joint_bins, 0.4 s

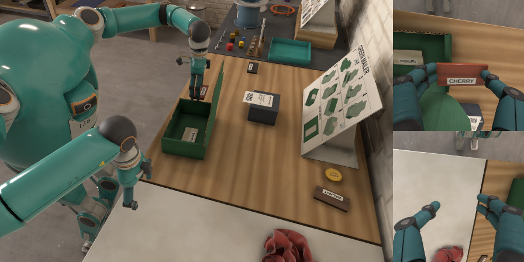R joints 75 84 -43 121 100 -89 -35, 414 -254 143, -1 14 -99, -3 99 14, 69, tips 0 -44 146, 12 42 147, -12 42 147. L joints 78 70 -47 111 88 -99 -34, 466 249 113, 0 0 -100, 1 100 0, 82, tips 0 51 145, 12 -48 146, -12 -48 147. Torso joints 430. Base. Camera 631 -620 742, -14 71 -70, 98 20 1

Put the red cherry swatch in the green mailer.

127 127 127 128 127 128 128 141 128 128 128 128 128 128 128 128 128 150 83 112 123 119 120 167 136 128 128 128 128 128 128 128 128 128 129 128 128 128
